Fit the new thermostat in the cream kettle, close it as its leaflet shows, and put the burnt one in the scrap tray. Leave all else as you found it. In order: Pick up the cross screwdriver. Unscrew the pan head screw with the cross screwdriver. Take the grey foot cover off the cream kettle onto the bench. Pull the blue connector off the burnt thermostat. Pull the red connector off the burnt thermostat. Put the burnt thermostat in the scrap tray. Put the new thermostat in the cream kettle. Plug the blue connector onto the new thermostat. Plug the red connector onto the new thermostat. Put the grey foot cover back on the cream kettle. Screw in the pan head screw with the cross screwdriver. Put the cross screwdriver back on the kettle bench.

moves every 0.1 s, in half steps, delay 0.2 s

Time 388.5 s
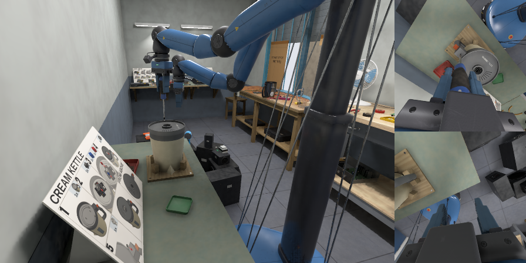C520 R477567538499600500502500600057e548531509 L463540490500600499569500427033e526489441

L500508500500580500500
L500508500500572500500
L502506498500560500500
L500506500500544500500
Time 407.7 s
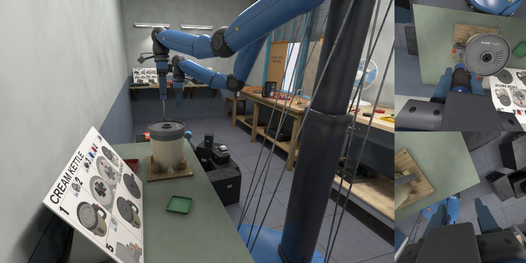C520 R477567538499600500502500600057e548531509 L463541490500600500516500401033e525490440

L502510498500520500500
L500510500498520500500
L500510500498518500500
L500510498500518500500
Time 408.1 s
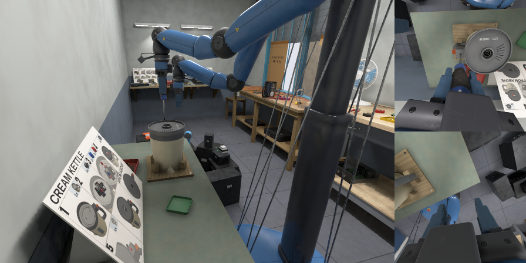C520 R477567538499600500502500600057e548531509 L463541490500600500502500400033e526490440

L500510498500520500500
L498510498500514498500
hold
L502510500498502500500
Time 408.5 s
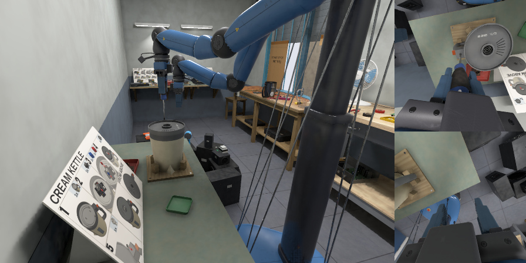C520 R477567538499600500502500600057e548531509 L463541490500600500488500401033e526490440

hold
L500510498500502500500
L500510498500504500500
L502510498500508500500
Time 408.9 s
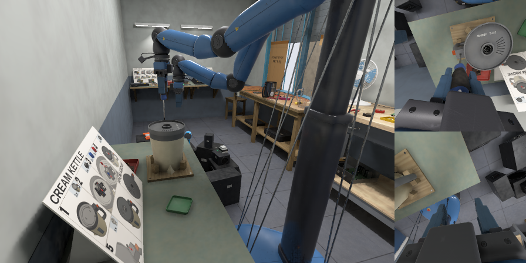C520 R477567538499600500502500600057e548531509 L463541490500600499487499401033e526489440

L500510498500512500500
L502510498500512500500
L502510498500512500500
L500510502498512500500
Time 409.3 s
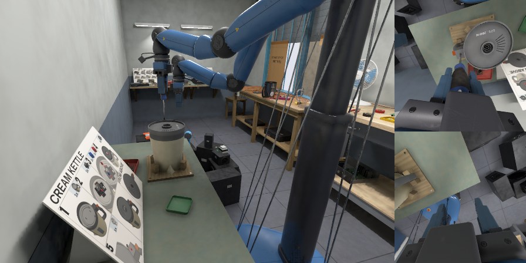C520 R477567538499600500502500600057e548531509 L464541490500600500481500402033e526490440

L498510500498512498500
L498510498500514498500
L500510498500514500500
L500510498500512500500
